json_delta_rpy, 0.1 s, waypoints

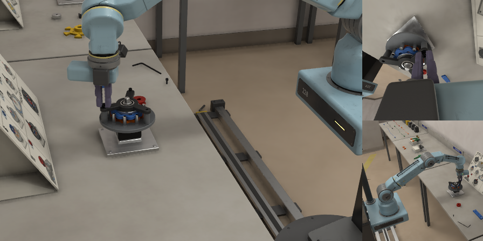R 729 38 117, 1 0 -100, 93 -37 1, 7. Base. Camera 921 1212 743, -26 -83 -49, -96 29 2

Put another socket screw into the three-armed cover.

{"arm": {"position": {"x": -0.5, "y": 1.7, "z": 0.0}, "rotation": {"roll": 0.2, "pitch": 0.2, "yaw": -26.1}, "grip": 0.07}, "base": {"forward": 0.0, "left": 0.2, "turn_left": 0.0}}
